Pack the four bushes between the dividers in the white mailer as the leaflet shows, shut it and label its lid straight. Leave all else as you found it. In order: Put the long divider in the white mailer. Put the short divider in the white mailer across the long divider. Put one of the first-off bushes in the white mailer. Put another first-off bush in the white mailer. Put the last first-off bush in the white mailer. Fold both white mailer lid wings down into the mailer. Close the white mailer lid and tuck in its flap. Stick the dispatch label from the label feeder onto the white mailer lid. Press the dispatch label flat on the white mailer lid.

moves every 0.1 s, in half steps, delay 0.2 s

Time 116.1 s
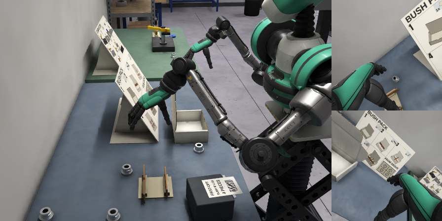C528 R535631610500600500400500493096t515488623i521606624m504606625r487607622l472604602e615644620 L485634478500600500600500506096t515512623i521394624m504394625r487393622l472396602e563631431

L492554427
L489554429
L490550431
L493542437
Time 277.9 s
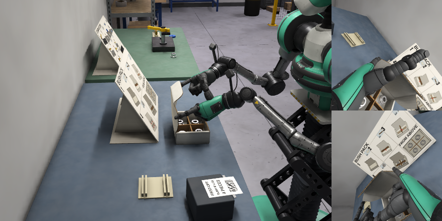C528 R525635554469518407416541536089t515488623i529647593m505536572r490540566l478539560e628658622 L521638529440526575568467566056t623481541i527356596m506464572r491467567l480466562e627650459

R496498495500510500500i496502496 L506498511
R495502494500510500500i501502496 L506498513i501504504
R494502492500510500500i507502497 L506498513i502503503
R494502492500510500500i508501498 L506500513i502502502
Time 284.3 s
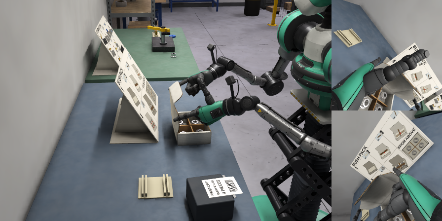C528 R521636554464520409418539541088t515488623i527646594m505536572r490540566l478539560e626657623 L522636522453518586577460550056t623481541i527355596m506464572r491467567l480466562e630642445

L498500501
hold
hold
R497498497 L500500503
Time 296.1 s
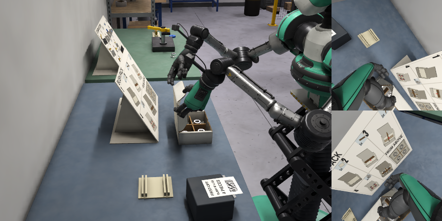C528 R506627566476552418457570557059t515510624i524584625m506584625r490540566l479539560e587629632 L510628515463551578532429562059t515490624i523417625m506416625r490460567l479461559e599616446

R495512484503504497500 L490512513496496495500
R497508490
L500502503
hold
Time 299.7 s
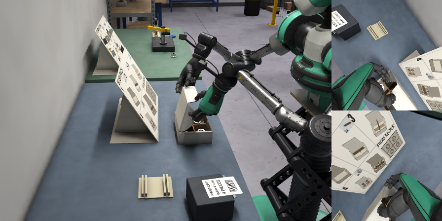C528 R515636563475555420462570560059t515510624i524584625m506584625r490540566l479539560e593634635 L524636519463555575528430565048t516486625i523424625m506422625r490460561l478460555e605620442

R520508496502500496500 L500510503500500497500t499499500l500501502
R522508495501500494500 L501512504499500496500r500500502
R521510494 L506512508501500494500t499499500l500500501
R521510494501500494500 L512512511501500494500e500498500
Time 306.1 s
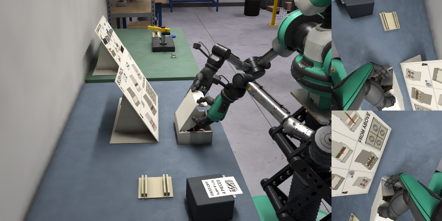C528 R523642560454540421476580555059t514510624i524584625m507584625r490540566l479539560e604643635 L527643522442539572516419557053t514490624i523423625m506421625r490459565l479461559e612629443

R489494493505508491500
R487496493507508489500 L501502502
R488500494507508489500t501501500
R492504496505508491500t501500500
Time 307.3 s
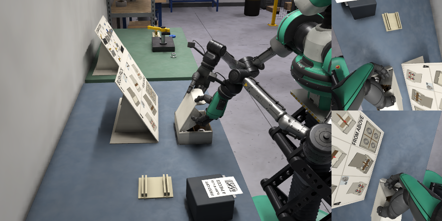C528 R520643559452553430493577563059t516510624i524584625m506583624r490540566l479539560e596641628 L525641522442544569507418557052t514489624i523423625m506420625r490459565l479461559e608628446

L496508501499496493500
Rt498500500m500500501 L500510503501496494500
R503502500498500504500t498500500 L504510502500498500500e505514506
R507504499499500508500 L507508502499500506500
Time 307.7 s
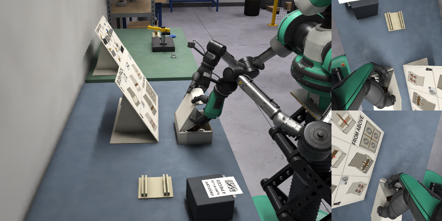C528 R521643559452553430493577563059t516510624i524584625m506584625r490540566l479539560e596641628 L524642522443547568501418557051t515488624i523423625m507421625r490459565l479461559e606628448

R510506500499500514500 L510510502499500514500e524524501
R510508500498500517500t501500500 L511510501498500517500
R507506499 L508506501500500513500
R504502499
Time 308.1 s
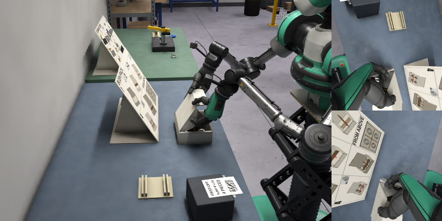C528 R522644559449550430489577563060t514510624i524584625m507584625r490540566l479539560e599642630 L525644522441545567503418558050t516488624i523423625m507422625r490459565l479461559e608631448

hold
Rm499498500
hold
R503502500498500504500 L504502502500500503500e508512507
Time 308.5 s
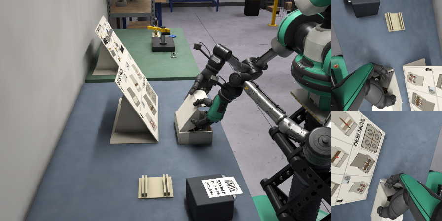C528 R522644559447547429485577562060t515510624i524584625m507585626r490540566l479539560e601643632 L525645522439542567507419558050t516488624i523423625m507421625r490459565l479461559e611633448

R510508500497500513500 L510508502499500511500e525528506
R516514500498500520500e544522513 L515514503499500521500e542538504
R518516501499500524500m499498499e556532506 L518518503497500525500e552540504
R517516499497500525500e563534498 L518516503497500525500e555540507
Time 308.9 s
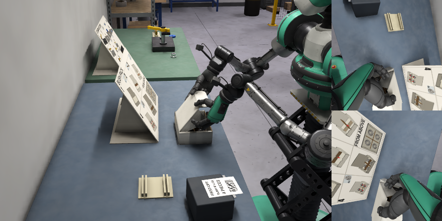C528 R524645559445543429481576562059t515510624i524584625m506584626r490540566l479539560e603643633 L527646522437540567511420558050t516488624i523423625m507421625r490459565l479461559e613635448

R516516500497500525500e566534496 L515516503499500524500e557540510
R513514500496500521500m500498500e559528493 L513514503499500521500e550534511
R508508501499500511500 L508508504500500513500
hold
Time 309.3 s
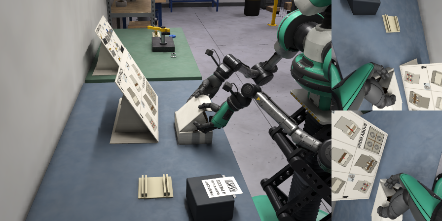C528 R527648559438531428467572561060t515510624i524584625m506584625r490540566l479539560e618651633 L530649522430528566526424560050t516488624i523423625m507421625r490459565l479461559e626644450

L501500502
Rm500498500
hold
hold
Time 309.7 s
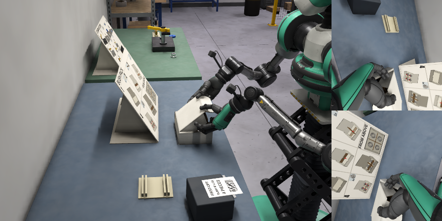C528 R527649559437531428465572561059t515509624i524584625m506584625r490540566l479539560e619652633 L530649523430527566527424560050t516487624i523423625m507421625r490459565l479461559e627645450

R502506499499500508500e520508496 L504506502499500508500
R506512501499500514500 L507512502499500514500e532516505
R508514501497500515500e545514495 L508514501500500516500e540520511
R508510501497500513500 L507512499500500513500
R505506503498500510500m500499500e535512490 L506510498500500510500e530514509
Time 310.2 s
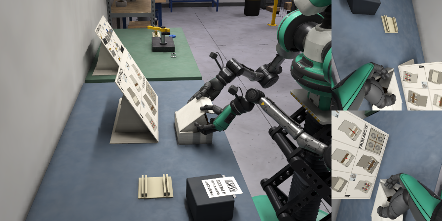C528 R528650559436526428461570560059t515509624i524584625m506583625r490540566l479539560e625653633 L531650523428523566532427560050t516487624i523423625m507421625r490459565l479461559e632647451

R504502505499500506500e527512489 L503508495499500506500e526514510
R501500507e521510488 L502504493500500503500e522512511
R500500510m500501500 L502500493500500503500t499501500i500496500m499497500
Re511504494 L502500493t498500500i500495500r500500501e511504504
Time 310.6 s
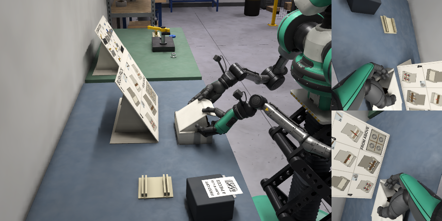C528 R529651560434522428457568559059t515509624i524584625m506583625r490540566l479539560e631655631 L532652522427519566536429560051t516488624i523423625m507422625r490459565l479461559e637650453

R500500503 Lt498502500i500494500m500495500
hold
R500498500501500502500 Lt498501500
hold
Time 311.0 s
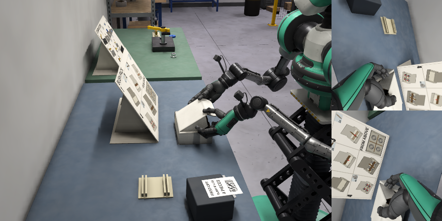C528 R529651561434522428457568559059t515509624i524584625m506583625r490540566l479539560e632656630 L532652521427518566537429560056t516490624i523419625m506418625r490459565l479461559e638650453

R500500500 Lt498500500
R498498501t500498500i500503500m500503500
R497486503506494501500t500492500i500509500m500509500 Lt498500500
R497474505511484501500t500488500i500512500m500512500
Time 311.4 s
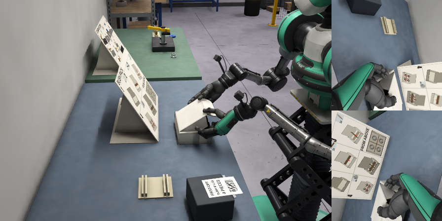C528 R529651561434522428457567560060t515509624i524584625m506584625r490540566l479539560e632656630 L532652521427518566537429560059t516491624i523417625m506417625r490459565l479461559e638650453

R497470505516476500500 Lt497499500
R495472504520470499500m500505500
R496474498524468501500
R495476494524468501500
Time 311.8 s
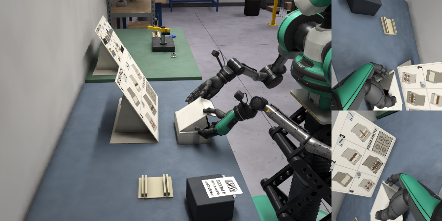C528 R528646562446529421447561559083t515498624i524596625m506596625r490540566l479539560e625652636 L532652521427518566537429560059t515491625i523417625m507417625r490459565l479461559e638650453

R497480487523468500500e453468525
R499482486523468500500
R500482484524468501500
R499484483524468501500 Lt498499499
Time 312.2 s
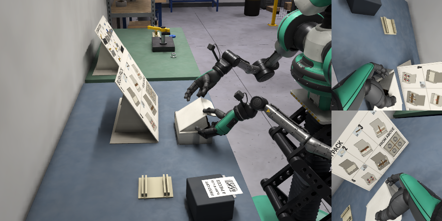C528 R528642559464543417434551555084t515497624i524596625m506596625r490540566l479539560e616645641 L532652521427518566537429560059t515491625i523417625m507417625r490459565l479461559e638650453

R498486478523466500500
R498490476521466501500
R498494476521468501500
R498496476524468501500
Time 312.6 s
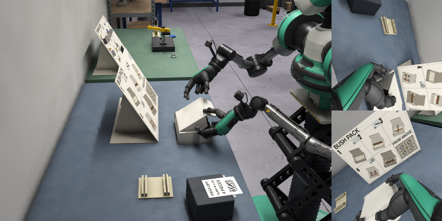C528 R529640556481555419423543547084t515497624i524596625m506596625r490540566l479539560e609642641 L532652521427518566537429560058t515490624i523417625m507417625r490459565l479461559e638650453

R498496476524468501500
R500498474524468501500
R498500476521468501500 Lt497499500
R498502476521468501500
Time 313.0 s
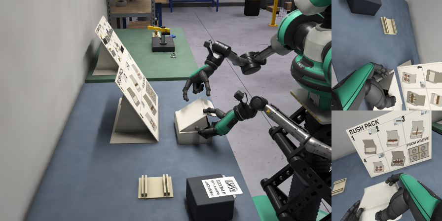C528 R529640551498568426414536535084t515497624i524596625m506596625r490540566l479539560e600637639 L532652521427518566537429560058t515490624i523417625m506417625r490459565l479461559e638650453

R498506478524468501500
R499506480524468501500 Lt498499501
R501508482524468501500
R502510483523468502500
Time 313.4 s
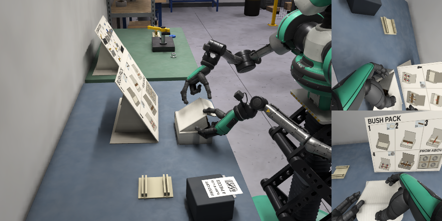C528 R529642547513579440407531520084t515497624i524596625m506596625r490540566l479539560e593634634 L532652521427518566537429560058t515490624i523417625m507417625r490459565l479461559e638650453

R502512483521468501500
R499512486521472501500
R498508491514482501500
R500502497 Lt498499499
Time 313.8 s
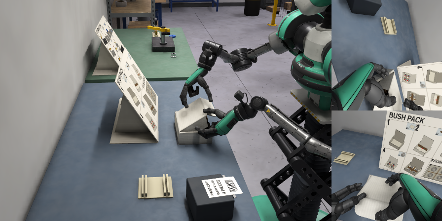C528 R530645544525587458404529503084t515497624i524596625m506596625r490540566l479539560e587630630 L532652521427518566537429560058t515490625i523417625m507417625r490459565l479461559e638650453

hold
hold
R499506496504494499500
R500514490509488498500
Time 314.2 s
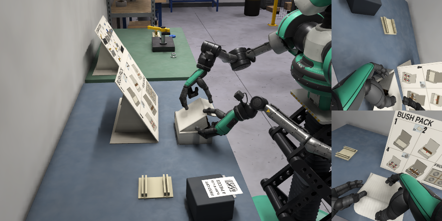C528 R530645544526589463404528499084t515497624i524596625m506596625r490540566l479539560e585628628 L532652521427518566537429560058t515490624i523417625m507417625r490459565l479461559e638650453

R502518490507490499500
R503518495 Lt499499500
R503512500
hold
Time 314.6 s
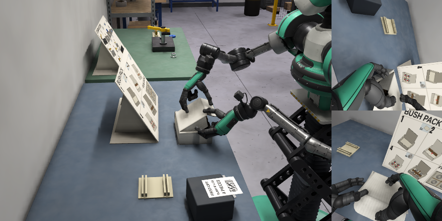C528 R530649542529590468404529494084t515497624i524596625m506596625r490540566l479539560e584628626 L532652521427518566537429560059t515491624i523417625m507417625r490459565l479461559e638650453

hold
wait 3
R503508500500500516500t500505500i500495500m500495500
R504516502498500532500
R503518500499500540500t500501500i500495500m500495500e529514536
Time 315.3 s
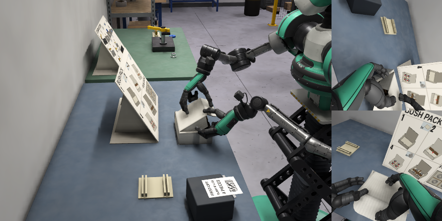C528 R530649542528591468404528494084t515497624i524596625m506596625r490540566l479539560e585629627 L532652521427518566537429560058t515490624i523417625m506417625r490459565l479461559e638650453

R499516498499500537500i500496500m500495500 Lt501500500
R499510498499500524500t499509501m500497500r500500499l500500499
R499506498t499512501r500500498l500500498
Rt500512501i500499500m500499500l500500498
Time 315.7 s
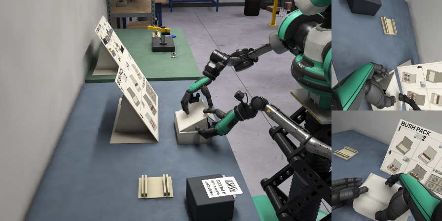C528 R530653542504595468400502494078t516497624i524589625m506590625r490540566l479539560e590632633 L532652521427518566537429560058t514490624i523417625m507417625r490459565l479461559e638650453

Rt500509500i500498500m500498500r500501498l500500498
Rt500507500i500497500m500497500r500501498
Rt500507500i500497500
Rt499508500i500497500m500496500l500500499 L496496498497502497500t500496500i500504500m500504500
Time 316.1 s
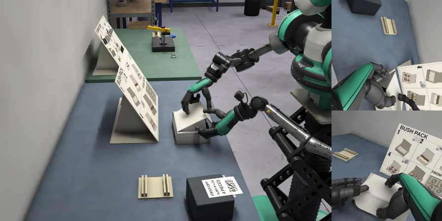C528 R530653542503594467400501494068t516505625i524587625m506589625r490541564l479539558e590632633 L532652521427518566537429560058t515490624i523417625m507417625r490459565l479461559e638650453

Rr500500499 L484488490492506491500t500495500i500505500m500505500e478500505
Rm500495500r500500498l500501498 L471482480486512486500t500495500i500505500m500505500e462496507
Rt500508500i500499500r500501497 L462482482482516481500t500496500i500505500m500505500
Rt500507500l501501498 L459484487480518478500t500496500i500504500m500505500
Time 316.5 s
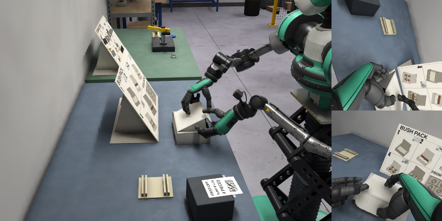C528 R530653542502594467400500494065t515506625i524584625m507588625r490541562l478539557e590632633 L530651520430523567536430562050t515486624i523421625m506420625r490459565l479461559e634650454

Rt500505500i500501500m500497500 L454490491476520476500t500496500i500503500
Rt500504500 L452494495476520476500t500495500i500502500
Rt500503500m500498500r500499501l500500501 L452498501477520475500t500501500i500501500
Rt499503500i500501500r500499502l500499501 L451500506477520475500t499500500
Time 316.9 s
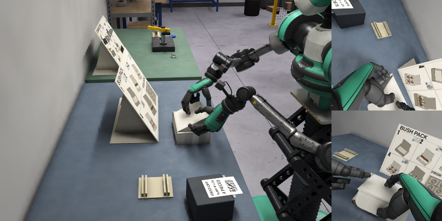C528 R529653542502594467400500494065t516506625i524584625m507588625r490542560l479541554e590632633 L522649517444544570534435568041t515482624i523425625m506426625r490459565l479461559e619644455

Rt499502500i500501500l500499502 L451504509476520476500t500501500
Rr500500502 L450508512477520478500t500499500e424452530
Ri500501500m499499500r500500502l500500502 L454512514478520476500
L459514516478518476500e433448538
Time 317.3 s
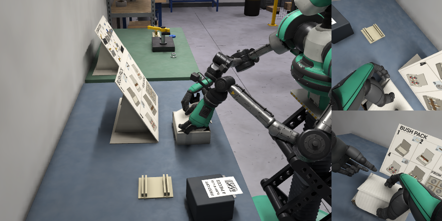C528 R529653542502594467400500494067t516505624i524585625m507588625r490541562l479540556e590632633 L513650519464563568533440573040t515481624i523426625m506426625r490459565l479461559e603636461

Rr500500502 L461518519477518478500
Rm500499500 L465520520477520478500
Rt500502500l500500501 L471524521476520476500
L476526522476518476500
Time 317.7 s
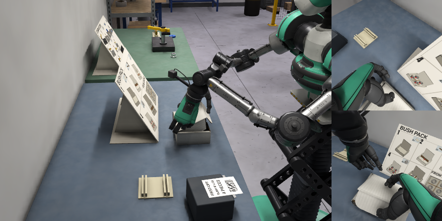C528 R529653542502594467400500494067t515505624i524586625m506588625r490541564l478540558e590632633 L505654522484578561534447577040t515481624i523426625m506426625r490459565l479461559e590626470

L481528521477518478500
L485528520478518479500
L488528517479516481500
L493528516485512484500
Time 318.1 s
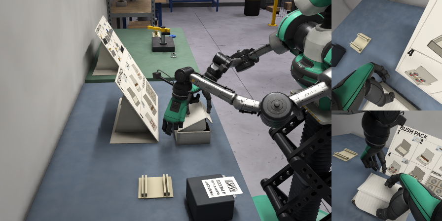C528 R529653542502594467400500494068t516504624i524586625m507588625r490541565l478540558e590632633 L502660525504587549536453580040t515481624i523426625m506426625r490459565l479461559e584619481

L500528513491506492500e493478539
L503526510
L504514505
L501506502500500500500
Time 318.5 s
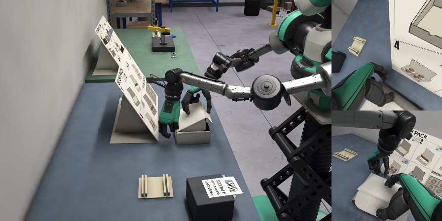C528 R529653542502594467400500494068t516504624i524586625m507588625r490541565l478540558e590632633 L501666529518591538539458582040t515481624i523426625m506426625r490459565l479461559e580611494

hold
hold
R497498497 L504500502
R495498497 L508500501
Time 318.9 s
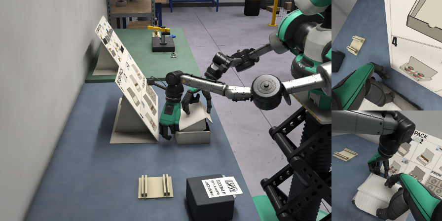C528 R529653542502594467400500494068t516504624i524586625m507588625r490541565l478540558e590632633 L501668529518591538539458582040t515481624i523426625m506426625r490459565l479461559e580611495

R493500495498498501500
R492502496i500502500m500501500r500499501l501500501
R492504499 Lt498501500
R490504500t501506501r500500501 Lt497501500
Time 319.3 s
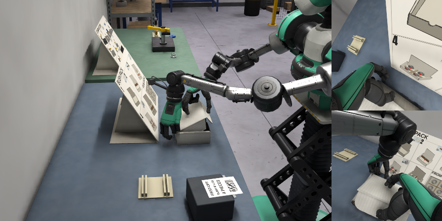C528 R529653542502594467400500493070t514502624i524586625m507587625r490541565l478540558e590632633 L502667529518591538539458582039t517480624i523426625m506426625r490459565l479461559e581612493

R493504501500502503500t501507501 Lt497502500
Rt500509501l500499500 Lt496502500
Rt500510500
R499500498500500500500t500510500
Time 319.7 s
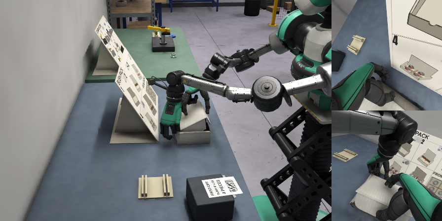C528 R527654542502594467400500493072t515501624i524588625m507588625r490540566l479540559e590632632 L502667529518591538539458582039t517480624i523426625m506426625r490459565l479461559e581612493

Rt500510500 Lt495502500
Lt495503500
Rt501509500
Rt501510500 Lt494503500
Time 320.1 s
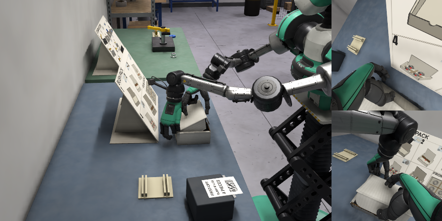C528 R528654542502594467400500493069t514504624i524588625m507588625r490540566l479539559e590632632 L502667529518591538539458582039t517480624i523426625m506426625r490459565l479461559e581612493

hold
hold
Lt494503500
Rt501509501 Lt493503500
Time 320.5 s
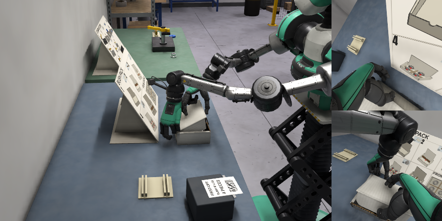C528 R528654542502594467400500493067t515506624i524588625m507588625r490540566l479539559e590632632 L502667529518591538538458582039t516480624i523426625m506426625r490459565l479461559e581612493

R496500501
R496502501500500503500
R493506501499500506500 Lt493504500
R494508499499500506500
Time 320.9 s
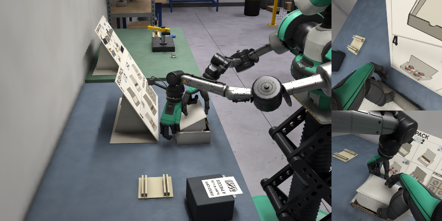C528 R527654542502594467400500493067t515506625i524588625m507588625r490540566l479539559e590632632 L502667529518591538538458582039t516480625i523426625m506426625r490459565l479461559e581612494

R496508501499502506500 Lt492504499
R497508500499502508500
R498506501
R498504501
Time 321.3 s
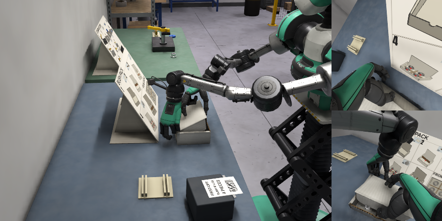C528 R527655542499594466400496494067t515506625i524588625m507588625r490540566l479539559e591633633 L502668529518591538538458582039t516480624i523426625m506426625r490459565l479461559e581612494

R497502500500500503500t500507500 Lt492504500
R497502500
Lt491504500
Rt499507499
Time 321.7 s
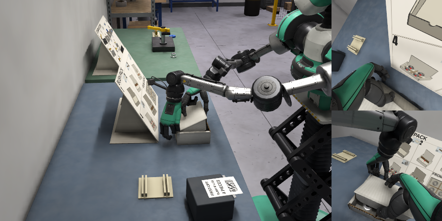C528 R527655542497594466400494493066t516507625i524588625m507588625r490540566l479539559e592633633 L502668529518591538538458582039t516480624i523426625m506426625r490459565l479461559e581612494

R500504500501500507500
R506508501500500516500
R508512501498500520500 Lt492505500
R508514501498502520500
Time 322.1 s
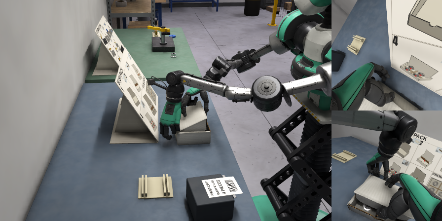C528 R527656542494594466401491493066t516507624i524588625m507588625r490540566l479539559e593634634 L502668529518591538538458582039t515480624i523426625m506426625r490459565l479461559e581612494

R506510501499502514500t499505500
R503506500t498504501
hold
Rm499498501 Lt494505499
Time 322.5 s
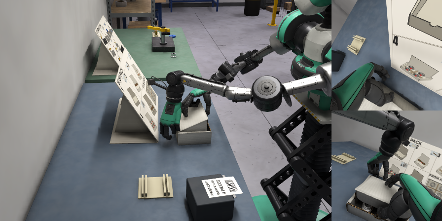C528 R528658542484592465402480494065t515508624i524588625m507589625r490540566l479539559e596636636 L502667529518591538538458582039t514481625i523426625m506426625r490459565l479461559e581612494

Rt499503500i500501500
R500504500t499501500i500502500m499500500 Lt495505499
R500508500t499500500
R500512500t499500500m499501500 Lt496505500
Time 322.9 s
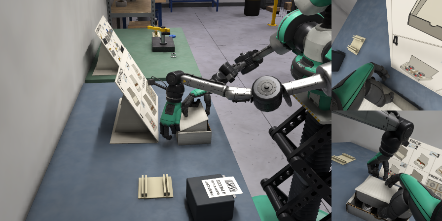C528 R528658542483592465402479494067t515507625i524588625m507589626r490540566l479539559e597636636 L502668529518591538538458582040t513481624i523426625m506426625r490459565l479461559e581612493

R500512500t500501500
Rt500501500
hold
Lt496505501
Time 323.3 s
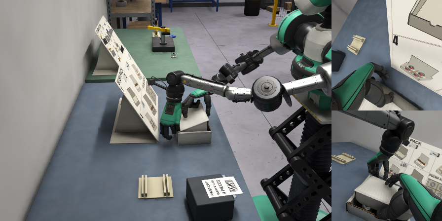C528 R528659542482592465402479494072t514503624i524589625m506591625r490540566l479539559e597636636 L502668529518591538538458582040t514481624i523426625m506426625r490459565l479461559e581612493

Rm499498501
Rt501504501
R500508500501500494500 Lt497505500
R500510500501500489500
Rt501504500i500499500
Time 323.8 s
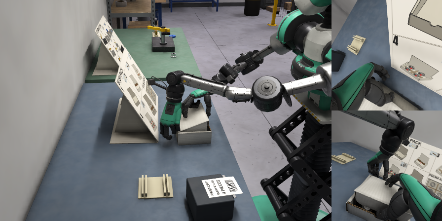C528 R528659542482592465402479494073t514502624i524589625m506591625r490540566l479539559e597636636 L502667529518591538538458582040t514481625i523426625m506426625r490459565l479461559e581612493

Rt501508500i500497500m500496500r500500499l500501499
R500512500501500494500r500500497l500501498 Lt497505500
Rl500500498
R500510500i500499500r500500497l500500498
